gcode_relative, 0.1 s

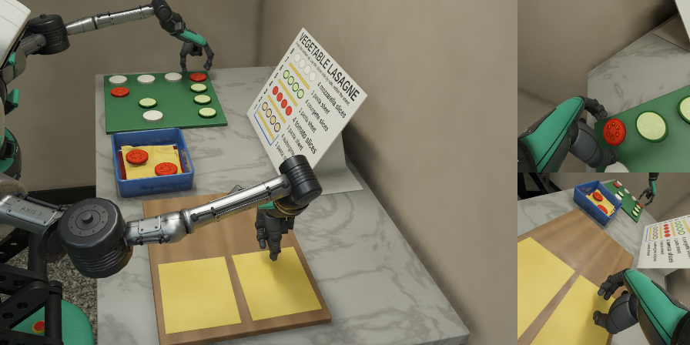R 611 -347 66, -1 -18 -98, 4 98 -18, 27, tips 15 26 124, 24 68 126, 6 68 126, -10 41 65, -21 39 59. L 655 531 54, 0 0 -100, -99 -17 0, 62, tips 15 -8 124, 24 -85 125, 6 -85 125, -10 -40 66, -21 -39 59. Base. Camera 317 -1045 771, 28 77 -57, 95 -30 6

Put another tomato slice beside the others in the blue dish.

T1 G91 G1 X0.0 Y0.0 Z0.0 A0.0 B0.0 C0.0 S27.3
T2 G91 G1 X0.8 Y-0.3 Z-4.2
